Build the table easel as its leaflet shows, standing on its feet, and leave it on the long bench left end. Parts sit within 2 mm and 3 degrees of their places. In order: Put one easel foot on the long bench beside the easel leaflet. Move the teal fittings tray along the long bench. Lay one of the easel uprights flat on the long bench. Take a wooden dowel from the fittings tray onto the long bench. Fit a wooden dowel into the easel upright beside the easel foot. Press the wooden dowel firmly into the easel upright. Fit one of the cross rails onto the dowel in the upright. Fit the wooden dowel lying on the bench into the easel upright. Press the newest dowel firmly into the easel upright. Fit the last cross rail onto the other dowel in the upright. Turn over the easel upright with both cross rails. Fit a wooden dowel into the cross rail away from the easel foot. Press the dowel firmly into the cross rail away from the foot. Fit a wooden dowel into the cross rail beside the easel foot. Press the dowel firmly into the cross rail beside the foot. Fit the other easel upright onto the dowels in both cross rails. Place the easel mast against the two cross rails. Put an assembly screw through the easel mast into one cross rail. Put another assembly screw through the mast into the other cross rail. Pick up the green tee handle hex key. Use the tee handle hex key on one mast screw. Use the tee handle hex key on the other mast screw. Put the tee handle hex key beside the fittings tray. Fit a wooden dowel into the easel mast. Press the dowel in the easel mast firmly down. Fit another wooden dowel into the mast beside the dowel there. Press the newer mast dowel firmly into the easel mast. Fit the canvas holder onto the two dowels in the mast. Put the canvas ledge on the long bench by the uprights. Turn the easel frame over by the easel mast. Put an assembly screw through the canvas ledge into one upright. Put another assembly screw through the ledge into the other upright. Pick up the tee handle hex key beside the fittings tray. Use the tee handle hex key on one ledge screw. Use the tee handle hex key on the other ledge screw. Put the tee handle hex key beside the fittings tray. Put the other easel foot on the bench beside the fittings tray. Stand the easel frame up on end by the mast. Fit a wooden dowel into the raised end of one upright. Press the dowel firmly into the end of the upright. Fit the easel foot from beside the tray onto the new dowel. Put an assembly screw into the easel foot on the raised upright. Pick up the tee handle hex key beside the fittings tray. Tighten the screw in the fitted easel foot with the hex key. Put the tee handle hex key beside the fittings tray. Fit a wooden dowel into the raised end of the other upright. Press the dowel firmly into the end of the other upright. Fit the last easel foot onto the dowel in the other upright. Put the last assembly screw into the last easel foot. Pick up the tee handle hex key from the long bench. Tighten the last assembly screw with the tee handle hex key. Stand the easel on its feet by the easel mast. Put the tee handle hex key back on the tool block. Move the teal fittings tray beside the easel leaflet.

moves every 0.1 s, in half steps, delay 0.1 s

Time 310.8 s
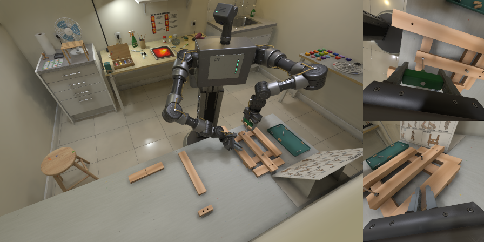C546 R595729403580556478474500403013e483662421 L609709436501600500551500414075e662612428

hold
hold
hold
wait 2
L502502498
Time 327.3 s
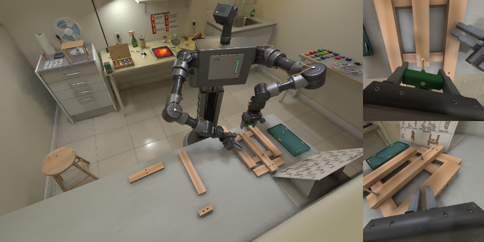C546 R595729403580556478474500403013e483662421 L609711434499600499400499491075e660610428

L500502498500504502500
hold
hold
L498504498498538500500
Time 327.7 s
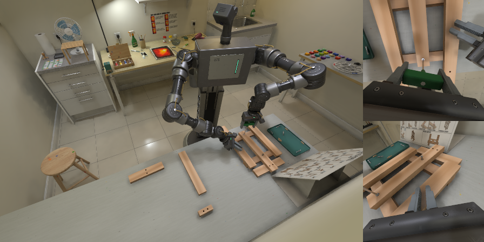C546 R595729403580556478474500403013e483662421 L609711434499600499400499493075e660610428

L498504498498568500500
L498504498498558500500
hold
hold
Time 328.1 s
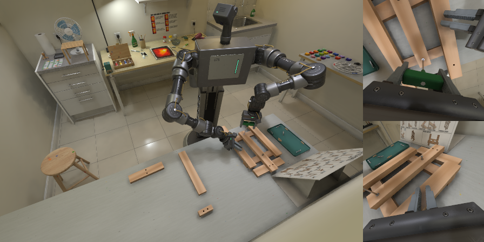C546 R595729403580556478474500403013e483662421 L608711434499600498403500524075e660610428

hold
L498504498500540500500
L498504498500568500500e498496500
L498504498500558500500
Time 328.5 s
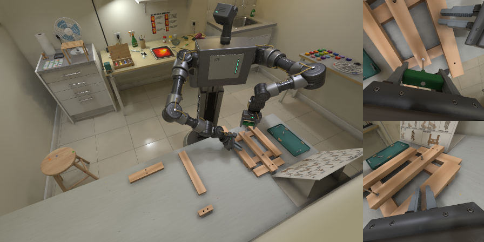C546 R595729403580556478474500403013e483662421 L608711434499600498405499531075e660610428

hold
hold
L500504498498504502500
hold
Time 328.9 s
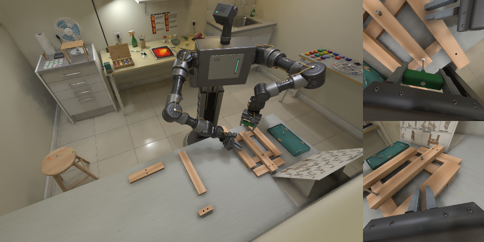C546 R595729403580556478474500403013e483662421 L608711434499600499415500553075e660609428

hold
L500504498500504500500
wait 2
L498504498500538500500
L498504500500568500500
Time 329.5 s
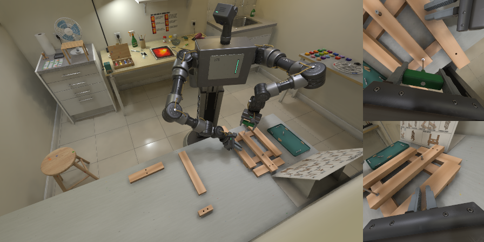C546 R595729403580556479474500403013e483662421 L608711435499600498416500555075e660610428

L498504500500558500500
hold
L500502498500508502500
hold
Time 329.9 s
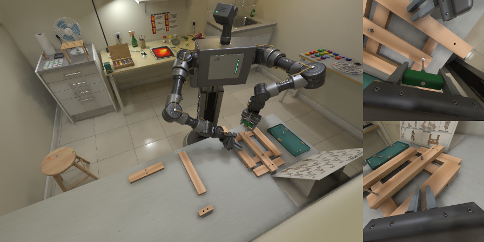C546 R595729403580556479474500403013e483662421 L608711435499600499435500576075e660610428

hold
L498504498498522500500
L498504500498536500500
L498502498500532500500
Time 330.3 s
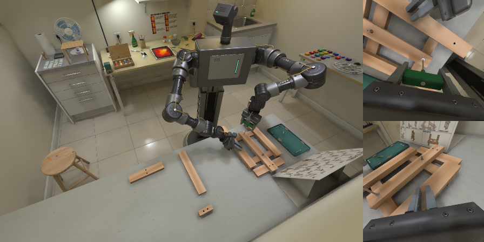C546 R595729403580556478474500403013e483662421 L608711435498600499441500581075e660610428

hold
hold
hold
L500504500498538502500e494494501
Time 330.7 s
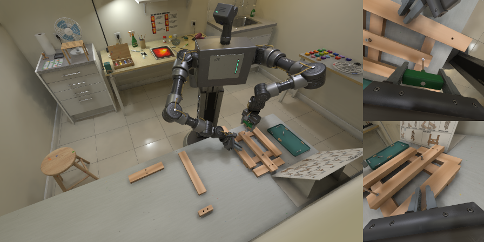C546 R595729403580556479474500403013e483662421 L608711435498600500449499586075e660610428

L500504500498568500500
L500504498498558500500
L500504498500528500500
hold
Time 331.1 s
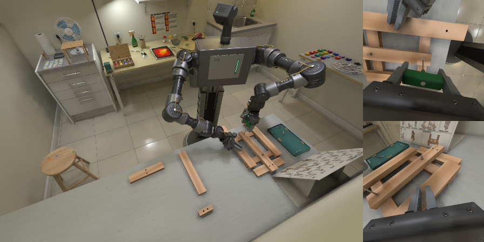C546 R595729403580556478474500403013e483662421 L607712435498600499475500597075e659608428

hold
L500504498500522500500
L500502498500536500500
L500502498500530500500
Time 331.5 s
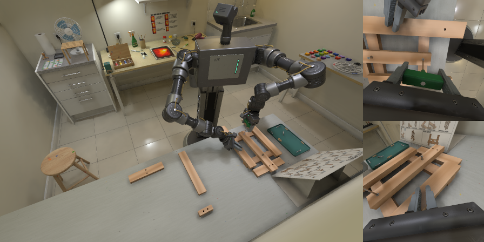C546 R595729403580556478474500403013e483662421 L607712435498600500481500598075e659608428

hold
hold
hold
L500502498498522502500
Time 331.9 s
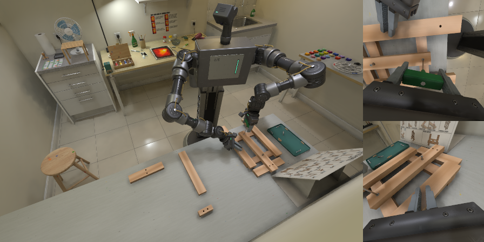C546 R595729403580556479474500403013e483662421 L607712435498600500493500600075e659608428

L500502498498536502500
L498502498498532500500
hold
hold
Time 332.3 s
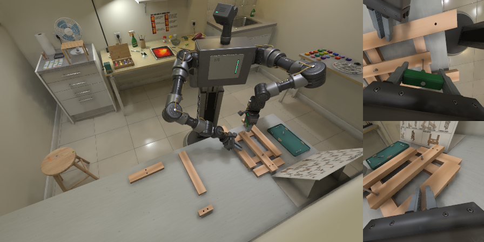C546 R595729403580556478474500403013e483662421 L607712436498600500509500600075e659608428

hold
L500504498500538502500
L500504500500568502500
L500504500498558502500
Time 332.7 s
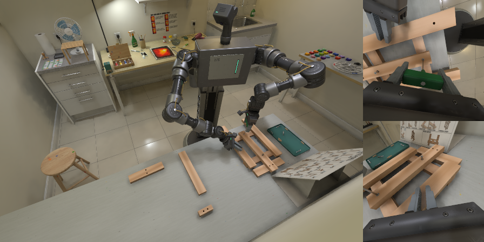C546 R595729403580556478474500403013e483662421 L607712436498600501523500597075e659608428

hold
hold
hold
L500504498500522500500e496496499
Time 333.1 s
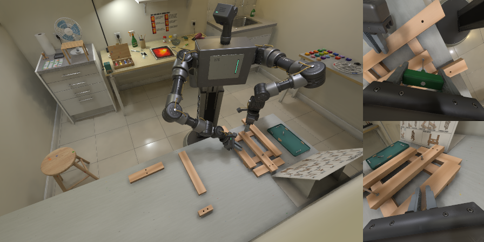C546 R595729403580556478474500403013e483662421 L608712436498600500539500592075e659608428

L500504498500536500500
L500504498500532500500
hold
hold
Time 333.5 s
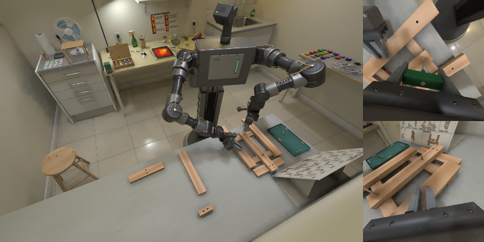C546 R595729403580556478474500403013e483662421 L608712436499600501553500585075e658608428

hold
L502504498500538502500
L502504498498568502500
L502504498498558500500
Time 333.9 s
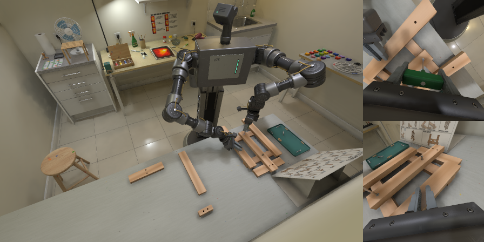C546 R595729403580556478474500403013e483662421 L608712436498600501564500577075e659608428

L500504498
L500504498500510500500
hold
hold
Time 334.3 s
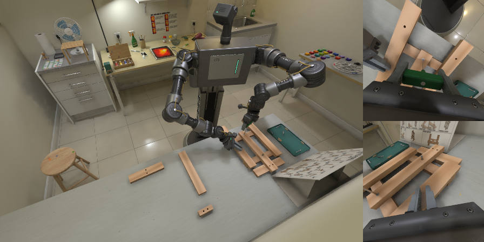C546 R595729403580556479474500403013e483662421 L608712436499600501577500564075e659608428

hold
L500504498498538500500e492496499
L502504498498568500500
L502504498500558500500
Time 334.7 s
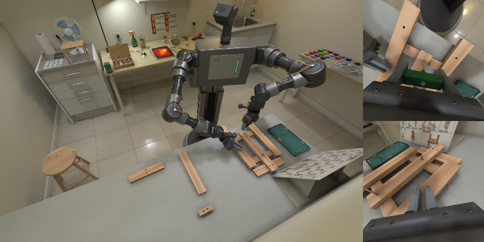C546 R595729403580556478474500403013e483662421 L608712436499600501581500558075e658607428

hold
L500504498
hold
hold
L500504498498536500500
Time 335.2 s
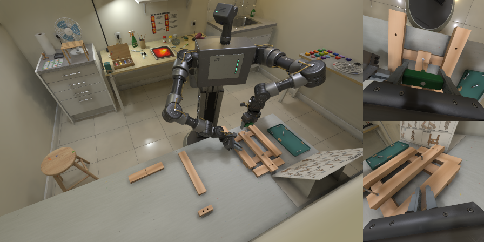C546 R595729403580556478474500403013e483662421 L608712436499600502593500538075e658607428

L502504498498562500500
L502504498500554500500
L500504498
hold
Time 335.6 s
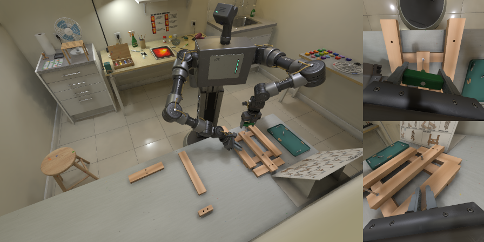C546 R595729403580556478474500403013e483662421 L608712436500600502599500512075e658607428

hold
L500500498498502502500
L500498498498498502500
L498492498e498488502
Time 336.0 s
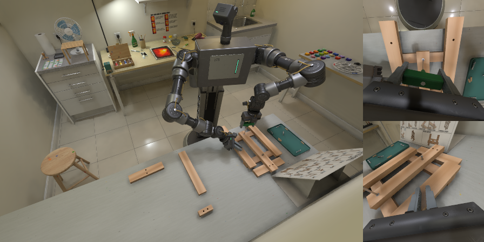C546 R595729403580556479474500403013e483662421 L608712437500600501599500512075e658607428

L498488498500494500500e498484502
L496492497500460500500e498490502
L496498497500422500500e502500500
L497500495502402500500
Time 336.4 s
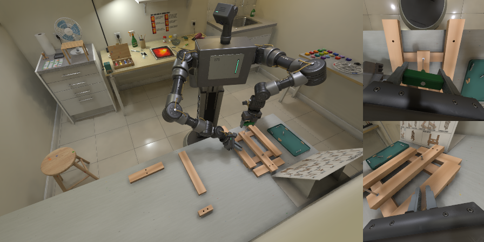C546 R595729403580556478474500403013e483662421 L608710436499600501596500529075e658605428

L499500496502398502500
L499500496500398500500
L499500496500396500500e500502500
L497500495502398500500
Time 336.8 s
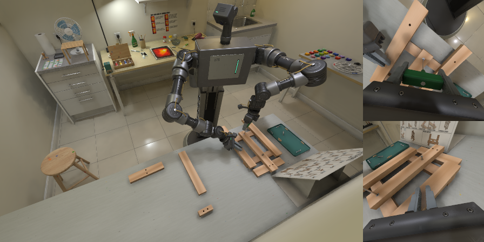C546 R595729403580556479474500403013e483662421 L608710436498600501561501579075e659606428

L499500494502398500500
L501500494500398500500
L503502494500396500500e500502500
L503502496500396500500
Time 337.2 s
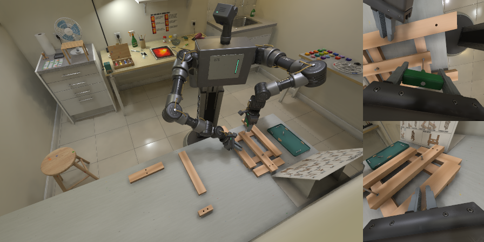C546 R595729403580556479474500403013e483662421 L607710435498600500495500600075e659607428

L501500496500402500500
L500500498500436500500
hold
hold
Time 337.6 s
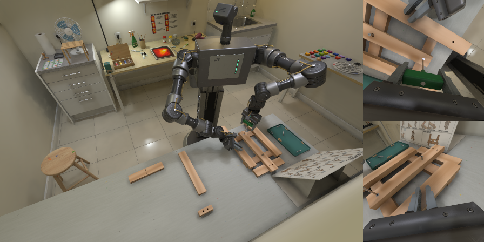C546 R595729403580556479474500403013e483662421 L608710435498600499438500579075e660608428

hold
L500504498500500502500
L500506500
L502508500
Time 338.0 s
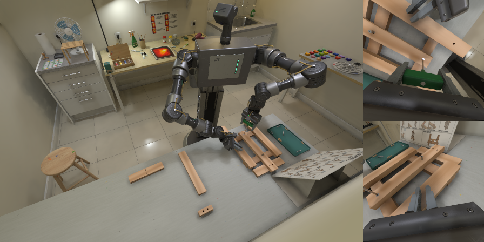C546 R595729403580556479474500403013e483662421 L608711435498600498436500577075e660608428

L500508500500504500500
L500508500500526500500
L498508500500548500500
L498506500500540500500
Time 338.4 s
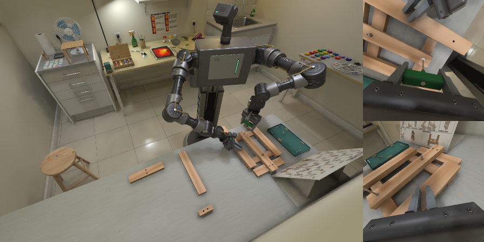C546 R595729403580556478474500403013e483662421 L608712435498600498445500583075e660609428

hold
hold
hold
R498506500 L500496498500504500500e502490500
R498498502 L500488500500498500500e500484502
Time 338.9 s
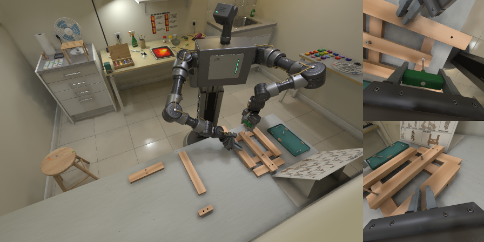C546 R595729403580556478474500403013e483661421 L608712435498600499452500588075e660609428

R498480500 L500472500e505472505
R498462500 L500460500500496502500e508464510
R500454500 L503462494500478502500
R504466503 L506470487502458500500
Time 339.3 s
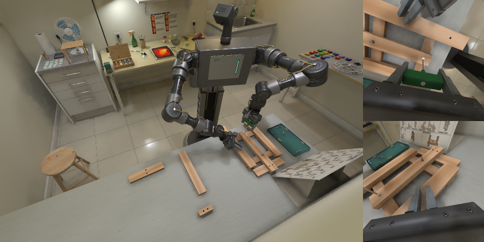C546 R595726403579557479474500403013e482658420 L608707435497600499451500587075e660605429

R504496499 L512482478504434499500
R502524500 L513492470504418499500
R500530500 L514496466502410500500
R500518502 L514496468502408500500e513498506
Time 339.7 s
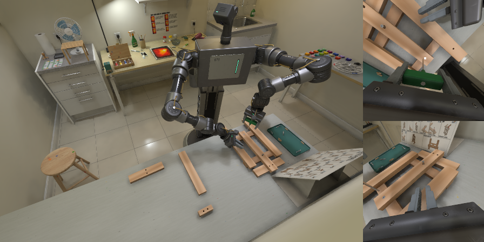C546 R595725403579558479474500403013e483658420 L610703430498600500416498555075e664603431

L515496470502406500500
L515496470502408498500
L516496468502408498500
L516498468502408500500
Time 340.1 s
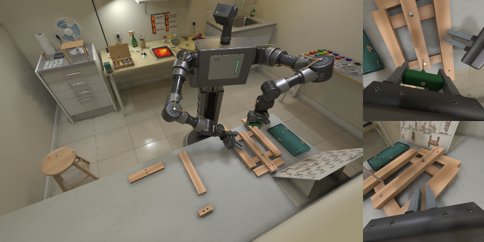C546 R595726403579557479474500403013e483659420 L613702424498600500400498494075e667603432

L516498468500408500500
R500500500 L515496470502408498500e508506501
L513494470502408498500e504502501
L514496468502408498500e506504501
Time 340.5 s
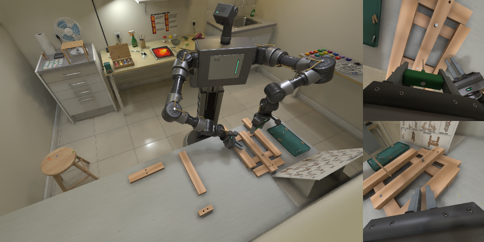C546 R595726403579557479474500403013e483659420 L616702418498600500419499441075e669604432

L514498468500408498500e508508501
L514496468500408500500e506510501
L514496468502408500500e506510501
L515494470502408500500e504510501
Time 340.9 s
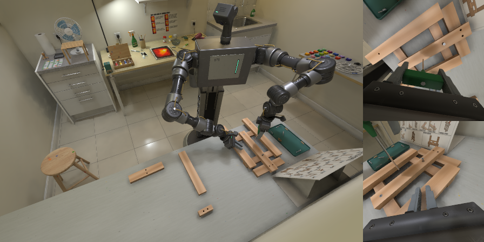C546 R595726403579557479474500403013e483659420 L619701412499600500470500405075e670606432

L515496470502408498500e506508501
L514496468502408498500
L514496468502408498500e496506497
L512496466500408498500e494490499
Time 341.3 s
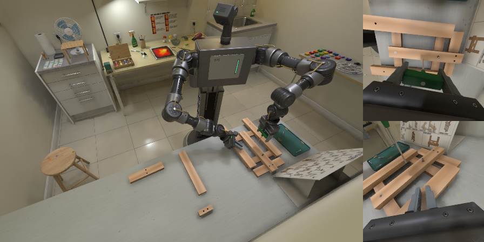C546 R595726403579557479474500403013e483659420 L622700406499600501533502406075e671608432

L514496468500408498500e494490499
L514494468500408498500
L514494468500408498500e491498496
L513498470500412498500e489496496
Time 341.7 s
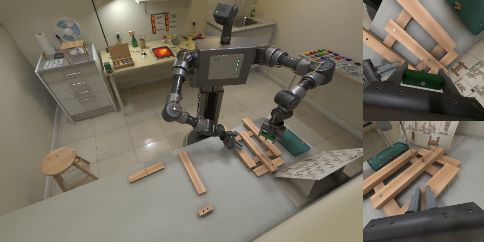C546 R595726403579557479474500403013e483659420 L625699398499600501587501451075e670607432

L511502473500424498500e492502497
L508512479500440498500e495516495
L506524487500462500500e497522495
L503532492500480500500
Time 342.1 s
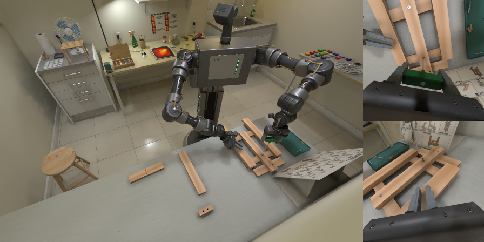C546 R595726403579557479474500403013e483659420 L627701393500600502600500497075e668609431

L502530498
L500520500
hold
L500502502
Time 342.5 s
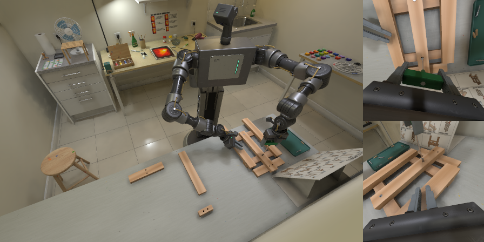C546 R595726403579557479474500403013e483659420 L627706393500600502600500503075e668612430

hold
L502500502500498500500
hold
L500500500
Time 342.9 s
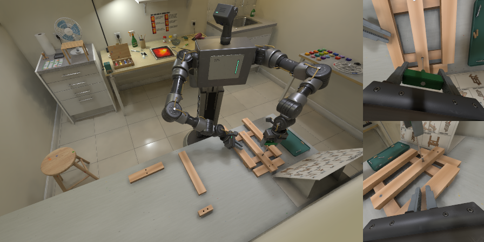C546 R595726403579557479474500403013e483659420 L627706393500600502600500503075e668612430

R500502500
R500506500
R500510500
R500516502
R500518502
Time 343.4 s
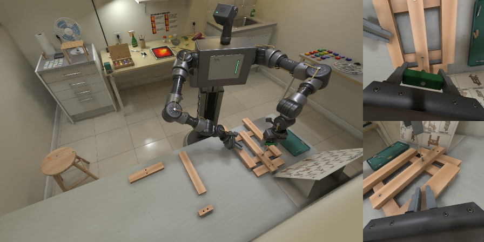C546 R595728403579557479474500403013e483660421 L627706393500600502600500503075e668613430

R500516500
R500510500e504500501
R498512500
hold
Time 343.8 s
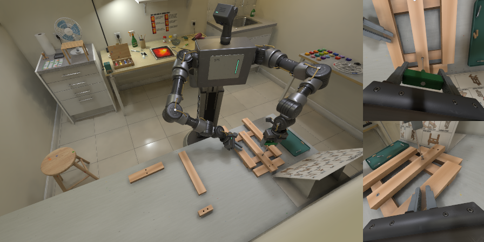C546 R595729403580557479474500403013e484661421 L627706393500600502600500503075e668612430

hold
hold
L500502498
L501506496
L500508498
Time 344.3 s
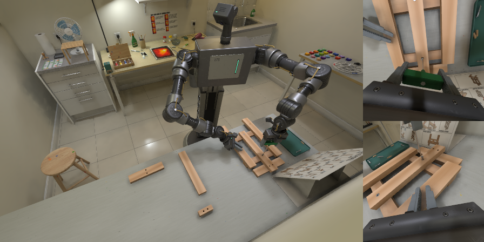C546 R596729403580556479474500403013e484661421 L627706393500600502600500503075e668613430

L500508498
L498508498
L498508498500502500500
L500506500500516500500
